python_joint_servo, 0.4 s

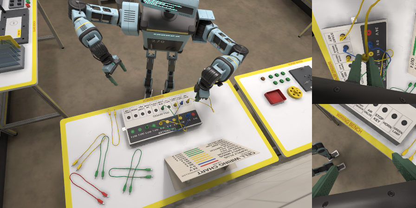R joints -10 117 42 114 126 -59 -37, 473 -271 213, 15 45 -88, 95 -31 0, 110. L joints 129 34 -84 81 -85 98 -42, 592 205 226, 6 -4 -100, 100 1 6, 12. Torso joints 382. Base. Camera 1090 -67 1056, -47 3 -88, -6 100 7
right.servo_j([-0.174, 2.039, 0.739, 1.989, 2.195, -1.027, -0.649])
right.gripper.move(0.110)
left.servo_j([2.245, 0.601, -1.474, 1.417, -1.477, 1.710, -0.733])
left.gripper.move(0.012)
torso.move(0.382)
base.move(0.000, 0.000, 0.000)

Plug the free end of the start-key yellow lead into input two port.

left.servo_j([2.258, 0.495, -1.491, 1.344, -1.499, 1.758, -0.972])
left.gripper.move(0.000)
